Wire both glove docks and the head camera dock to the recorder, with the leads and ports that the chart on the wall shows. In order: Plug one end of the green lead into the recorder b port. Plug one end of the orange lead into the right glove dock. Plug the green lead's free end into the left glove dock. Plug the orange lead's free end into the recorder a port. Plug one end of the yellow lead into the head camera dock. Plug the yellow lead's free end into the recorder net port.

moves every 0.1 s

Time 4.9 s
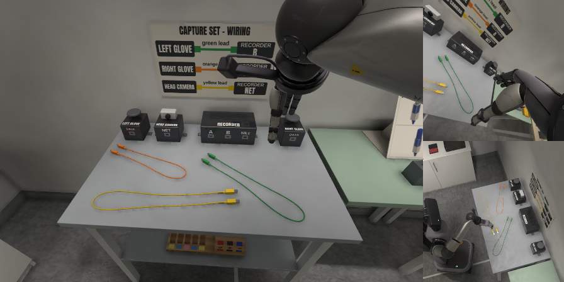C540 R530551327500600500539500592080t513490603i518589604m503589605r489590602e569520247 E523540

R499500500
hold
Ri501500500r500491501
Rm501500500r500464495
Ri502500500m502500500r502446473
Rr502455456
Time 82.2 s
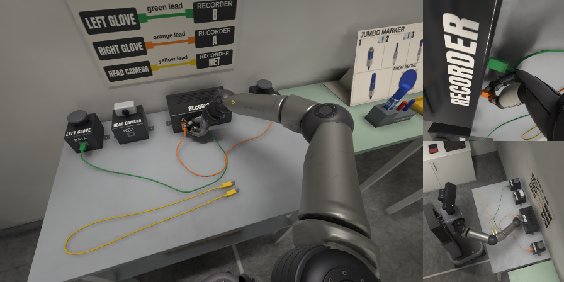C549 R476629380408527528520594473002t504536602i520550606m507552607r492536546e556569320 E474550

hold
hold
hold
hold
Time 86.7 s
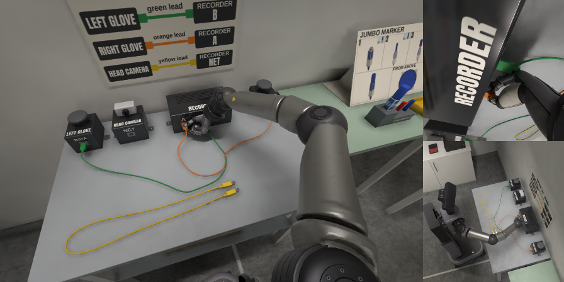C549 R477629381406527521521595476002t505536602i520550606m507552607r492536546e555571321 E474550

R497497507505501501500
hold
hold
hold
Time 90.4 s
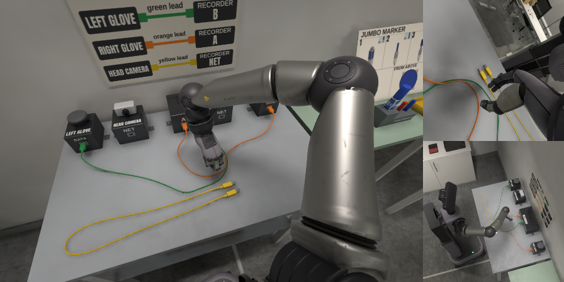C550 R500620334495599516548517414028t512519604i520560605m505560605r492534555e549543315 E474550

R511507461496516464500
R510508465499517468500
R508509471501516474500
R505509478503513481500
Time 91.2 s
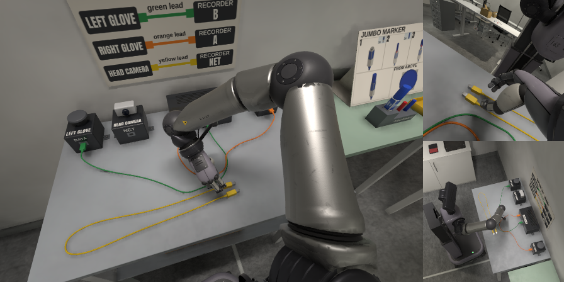C550 R505625321539591512529500404028t512519604i520560605m505560605r492534555e533542317 E474550

hold
hold
hold
R503506501
R506512503501501500500
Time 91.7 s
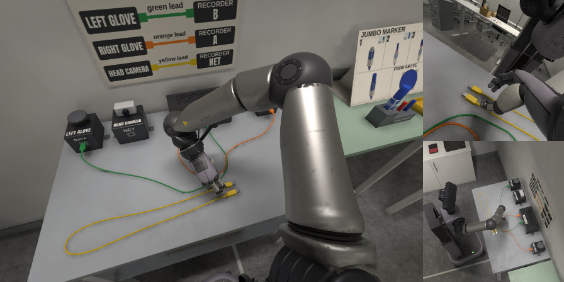C550 R505626321539591512528500404028t512519604i520560605m505560605r492534555e533543317 E474550

R510521505
R512525506
R511526505500501500500
R509523504
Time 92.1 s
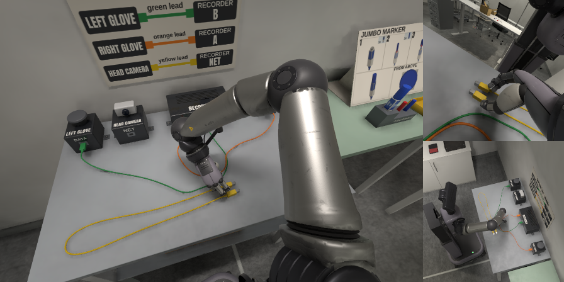C550 R509633323539591512527501404028t512519604i520560605m505560605r492534555e534546318 E474550

R506518502
R504513501
R502508500
hold
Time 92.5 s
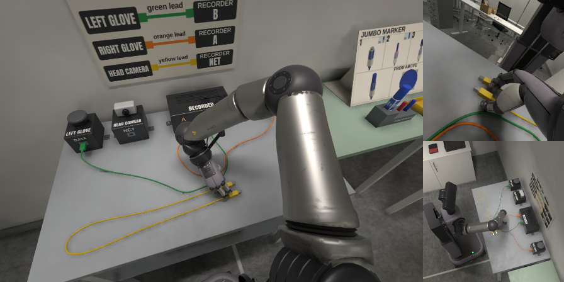C550 R510637324539591511527500404028t512519604i520560605m505560605r492534555e534549320 E474550

hold
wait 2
Rt500505500i500496500m500495500
hold
R499499499m500495500
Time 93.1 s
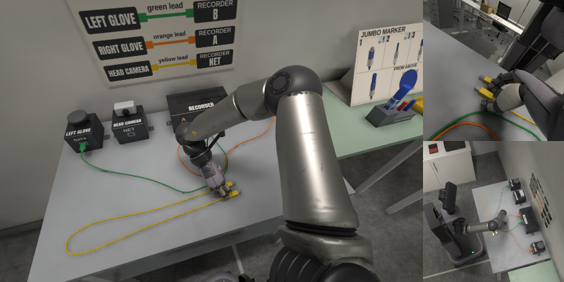C550 R510638324539591512527501404022t512522604i520557605m505557605r492534555e534549320 E474550

Rt500504500i500496500m500495500
Rt500504500m500495500
Ri500496500m500495500
Rt500504500i500496500m500494500
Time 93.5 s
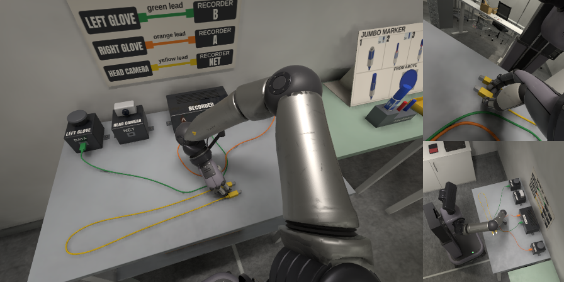C550 R510638324539591512527501404013t512526604i520553605m505551606r492534555e534549320 E474550

Rt500501500i500496500m500499499
Rt500499500i500496500m500500499
hold
Rt501509498m500494499
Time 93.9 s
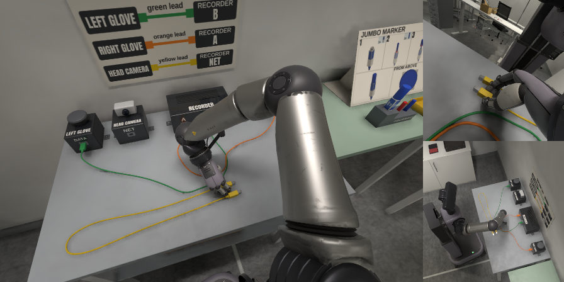C550 R510638324539591512527501404013t512525605i520550605m506551605r492534555e534549320 E474550

R500499499t502517495i499496498m499491497r500500498
R500497499t502522492i499494497m499490496
R500495499t502520493i498493497r500500497
R500490499i499492497m499490495
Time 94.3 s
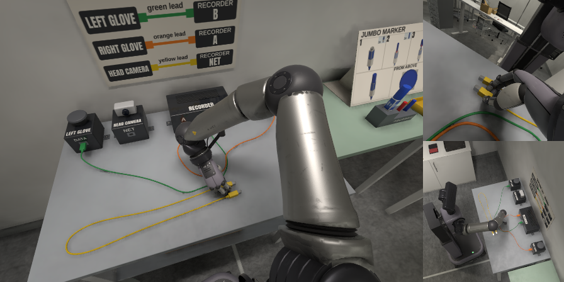C550 R510637324539591512527501404009t513528604i520550605m505549606r492534553e534549320 E474550

R500484499r500500498
R500477499i499491497m500489495r500500498
R500472499
R499471499t501518493r500500498
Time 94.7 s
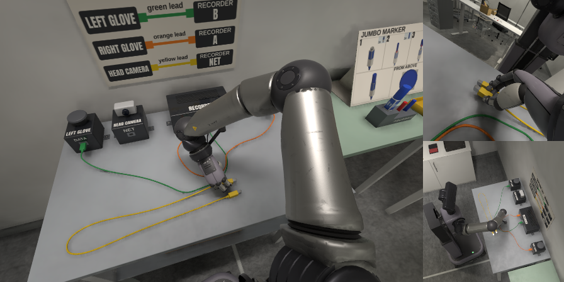C550 R510631324539591512527501404009t513528604i520550605m506549605r492534551e536546318 E474550

R499474499
R499480499i498492497r500500498
R499486499
hold
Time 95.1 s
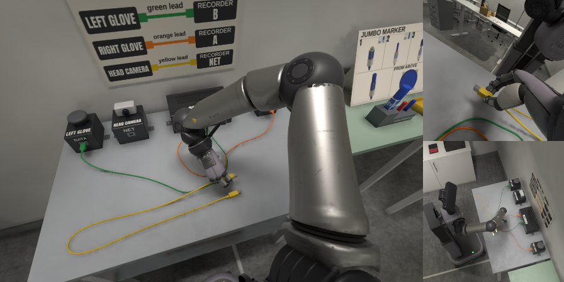C550 R510625324539591512527501404009t513528604i520550605m506549605r492534549e537542317 E474550

Rr500501499
hold
hold
R497497500499497503500t501517494i499493497m498490495r500501499
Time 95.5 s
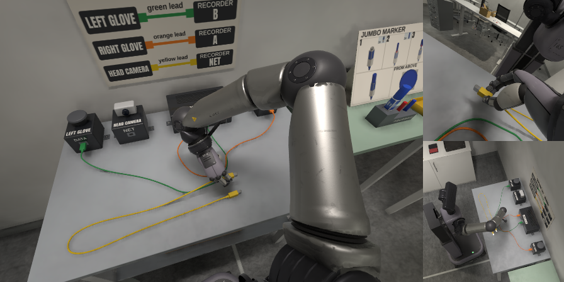C550 R510624324539591512527501404009t513528604i519550605m506549605r492535548e538542316 E474550

R494494501499493507500t500515495i499494498
R488492503498489513500t500514495m499491496
R481491505498485518500t500513496i500494498r500501499
R473492508499483523500t500512496i500494498m500492496
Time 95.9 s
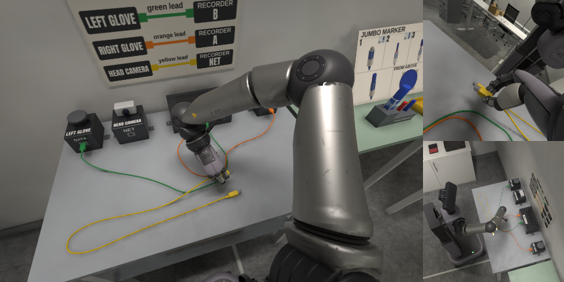C550 R506622325525596513537503407009t513528604i520550605m506549605r492536547e540541316 E474550

R467492510500482527500i500495498
R464494511503483529500i499496499m499492497
R462495512505484531500
R461496512507486532500t500512497m499493497
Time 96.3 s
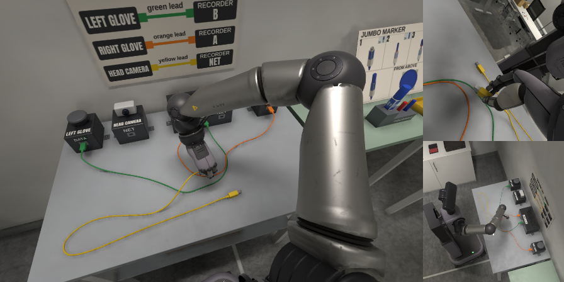C550 R494621329493598518550519416009t513528604i520550605m506549606r492536546e544542315 E474550

R460497512508487532500t500511497
R460498511510488532500
R461500511512489532500
R461501511514490532500
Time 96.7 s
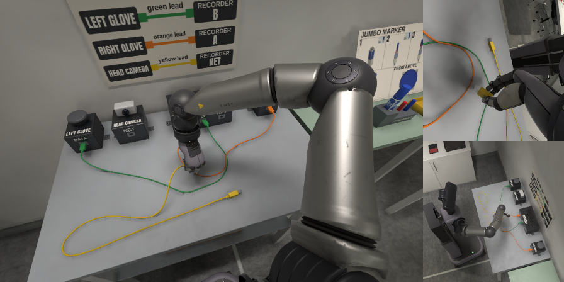C550 R481620333459588524550544425009t513527605i520550605m505549606r492536546e549544315 E474550

R461503511515490531500
R461504511516490530500
R460505511518490530500
R460506512519489529500
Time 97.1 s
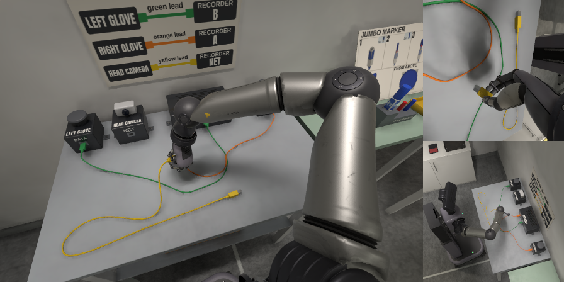C550 R469621337431565532539570440009t513527605i520550605m505549606r492536546e553548316 E474550

R459507512520489528500
R458508513521487526500
R457509514521486525500
R457510515522484522500
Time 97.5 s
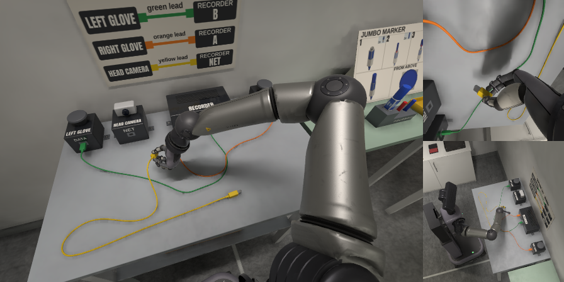C550 R455623341413537532524589461009t513527605i520550605m505549606r492536546e552552318 E474550

R457511517523483520500
R457511520523481517500
R457512523523480514500
R462512526520482511500
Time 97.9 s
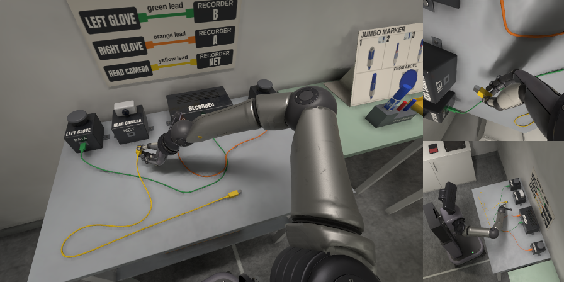C550 R442625347403514519512598487009t513527605i520550605m505549606r492536546e546560322 E474550

R468512527516485507500
R477510524510490504500t499511497
R484509520
R491506514
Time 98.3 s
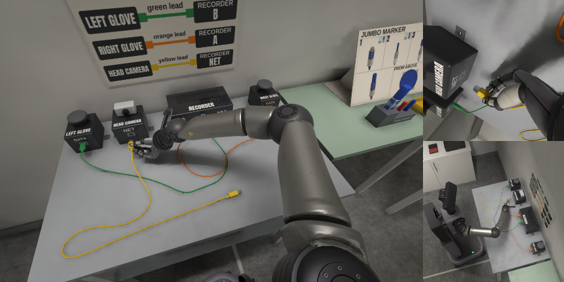C550 R435628354401508510508600499009t512527605i520550605m505549605r492536546e541572323 E474550

R494504509
hold
hold
hold
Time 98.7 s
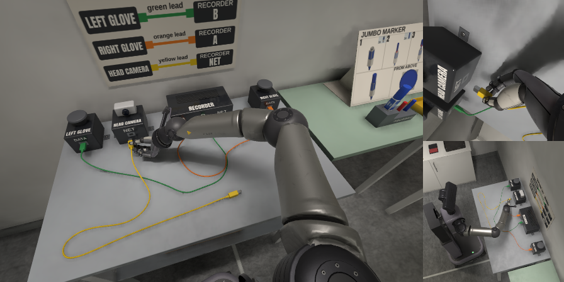C550 R434629356401508509508600500009t512527605i520550605m505549605r492536546e539575324 E474550

hold
R500499500
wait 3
R498501502501502500500
R496503506503505500500
R495505509504506500500
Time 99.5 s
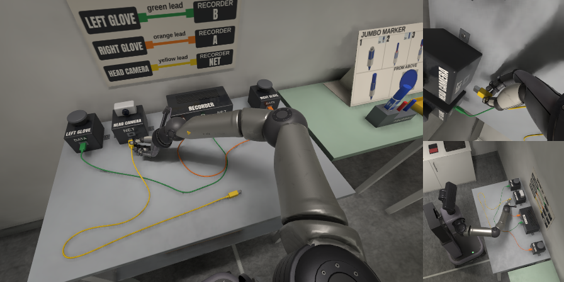C550 R434629357401508511508600500009t512527605i520550605m505549605r492536546e538575324 E474550

R494504510504507500500
R495503510
R496501509
R497500508
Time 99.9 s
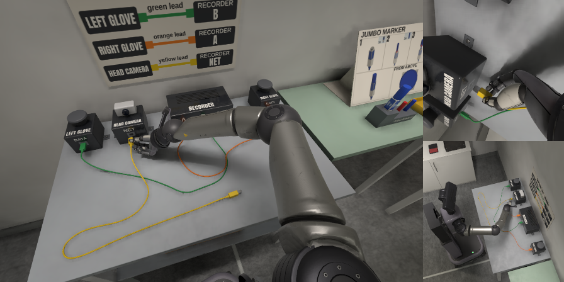C550 R432630361402507517508600503009t512527605i520550605m505549605r492536546e535573324 E474550

R498500507m500492496
R498499506
R498499505
R498499504
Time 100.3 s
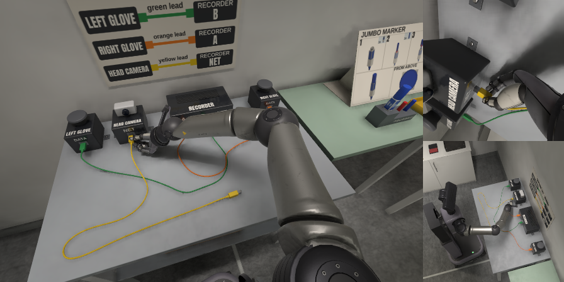C550 R432631363402507517508600503009t512527605i520549605m506549605r492536546e534575324 E474550

hold
R498498502
R498498502
hold
hold
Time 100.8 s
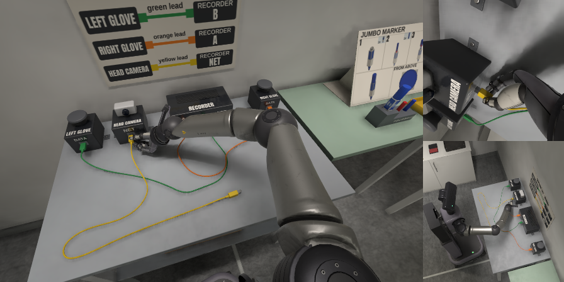C549 R431631364402507517508600503009t511527605i520549605m506549605r492536546e534575324 E474550

hold
R498499502t503518494i499494498m499490495r500500501
R498499504t504524490i499491497m498487493
R497498506m498486493
R496498509t504525490i499490497
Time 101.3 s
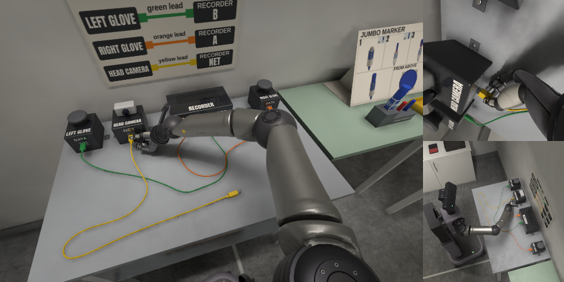C549 R431630365402507517508600503007t510528604i520548605m501548605r492536547e533576324 E474550

R495498510m502485492
R494498511
R493497512t507524490i498493497m504484491r500500499
R493497512
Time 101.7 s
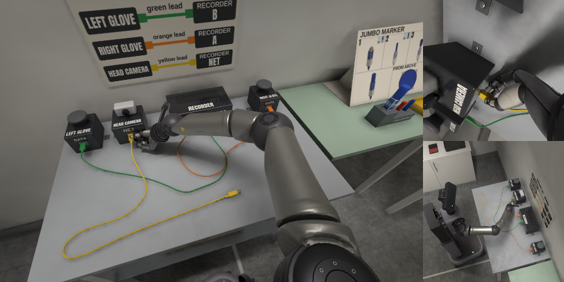C549 R431630367402508517508600503007t508529604i520547605m504549606r492536547e532578325 E474550

R492496512
R493497510
Ri498492497m499486494
hold
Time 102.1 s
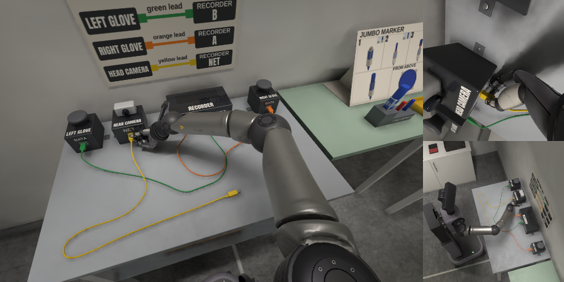C549 R430631369402508517509600503006t506529604i519547604m505550606r492536546e531579325 E474550

hold
hold
hold
R495497502
R496498498
